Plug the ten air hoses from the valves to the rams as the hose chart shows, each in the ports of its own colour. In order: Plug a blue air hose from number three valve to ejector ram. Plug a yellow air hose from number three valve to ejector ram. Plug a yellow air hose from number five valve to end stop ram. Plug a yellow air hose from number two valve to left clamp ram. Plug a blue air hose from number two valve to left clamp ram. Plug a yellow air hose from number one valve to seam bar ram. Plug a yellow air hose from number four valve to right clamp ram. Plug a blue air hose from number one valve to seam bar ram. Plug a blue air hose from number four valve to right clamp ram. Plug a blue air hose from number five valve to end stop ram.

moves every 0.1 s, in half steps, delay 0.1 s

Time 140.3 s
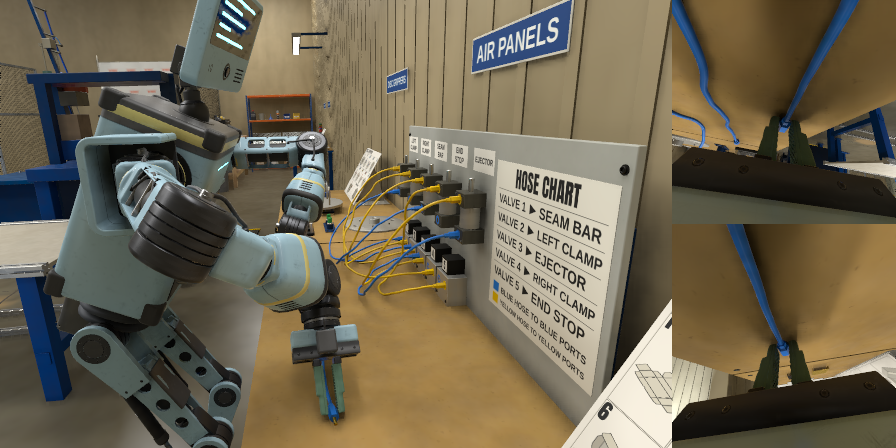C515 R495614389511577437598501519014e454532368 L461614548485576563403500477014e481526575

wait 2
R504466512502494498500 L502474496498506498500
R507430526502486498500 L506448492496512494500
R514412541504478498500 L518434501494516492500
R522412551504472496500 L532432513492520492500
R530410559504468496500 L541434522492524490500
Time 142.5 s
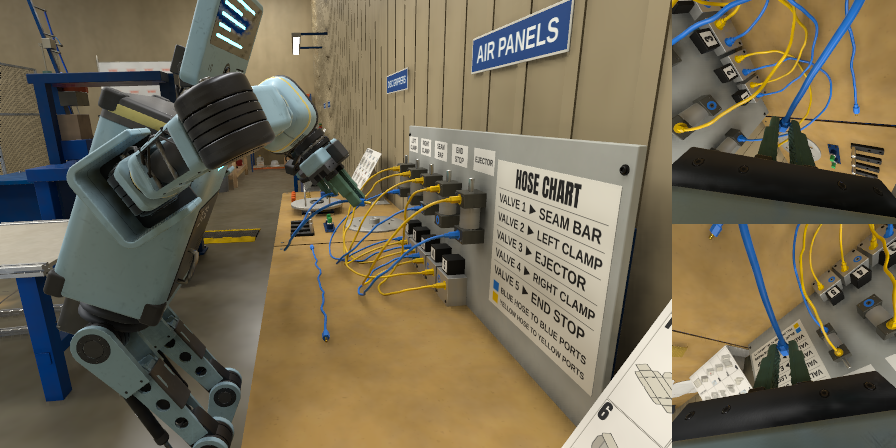C515 R511541460563578496529481594014e470498387 L499558570554581522422538550014e441496629

R486490614504472496500e543472570 L537488521490526488500e452544548
R488500614504472496500e541478574 L537492519490526488500e458552542
R496514612506472496500e541494572 L537496519490524490500e459548536
R504530606506474498500e541510570 L537498517490526490500e461538529
R517548589504478498500 L537500515492526488500
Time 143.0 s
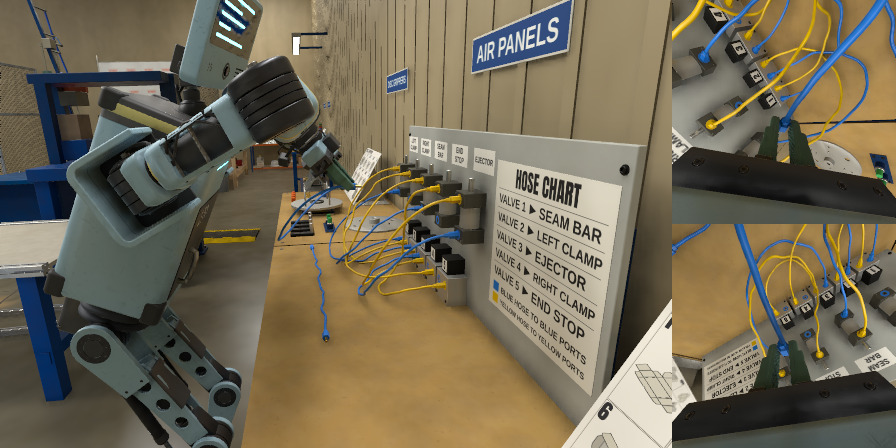C515 R508541491563575516503476597014e481495407 L509555576565576501441550563014e429507640

R529566571504482498500 L537504515492526488500
R544582548502488498500 L536508513490526488500
R555588530502492498500 L536508513490526488500
R558590514 L538510513490526490500
R558590504e516556511 L538510513490526490500
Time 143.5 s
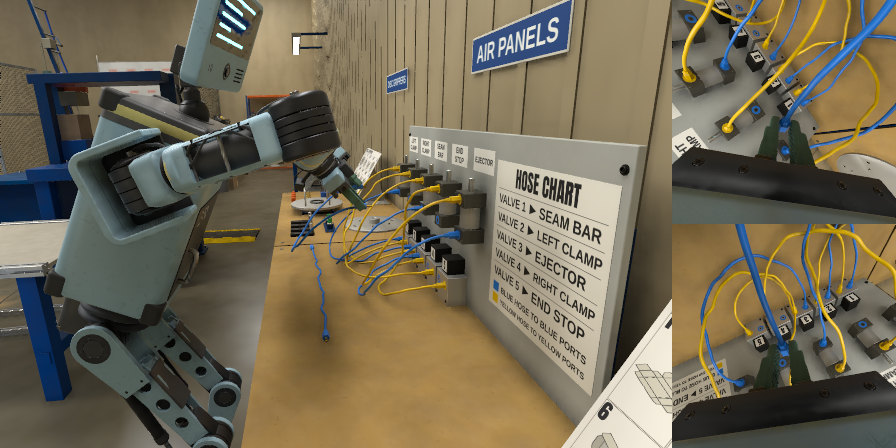C515 R518561507562574526491474596014e490509416 L519557580571567478464561571014e423515644

R558592500e512552508 L538510513492524488500e494510502
R558594498 L538510513492524488500
R564590498 L542514506490526488500
R566592500 L548524496492524490500
R567582519 L553524472496516492500
